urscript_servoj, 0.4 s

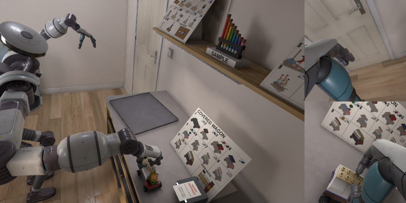R joints 121 99 -83 92 87 -53 3, 622 -782 99, 5 -4 -100, 99 -15 5, 14, tips 24 34 133, 26 82 135, 9 54 91. L joints 137 85 -65 118 83 -94 40, 600 481 329, 0 0 -100, -98 -18 0, 119, tips 21 14 152, 30 -130 154, 6 -130 154. Torso joints 281. Camera 269 -1279 866, 46 71 -53, 87 -47 11
servoj([2.1185, 1.7281, -1.4445, 1.6122, 1.5166, -0.9180, 0.0507]) # right
rq_move(226) # right
set_thumb([0.024, 0.034, 0.133]) # right
set_index([0.026, 0.082, 0.135]) # right
set_middle([0.009, 0.054, 0.091]) # right
servoj([2.3966, 1.4877, -1.1411, 2.0559, 1.4433, -1.6331, 0.6991]) # left
rq_move(0) # left
set_thumb([0.021, 0.014, 0.152]) # left
set_index([0.030, -0.130, 0.154]) # left
set_middle([0.006, -0.130, 0.154]) # left
set_torso([0.281])

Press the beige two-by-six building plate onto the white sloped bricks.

servoj([2.1219, 1.7280, -1.4286, 1.6102, 1.5189, -0.9370, 0.0471]) # right
rq_move(227) # right
set_thumb([0.024, 0.035, 0.133]) # right
set_middle([0.009, 0.055, 0.092]) # right
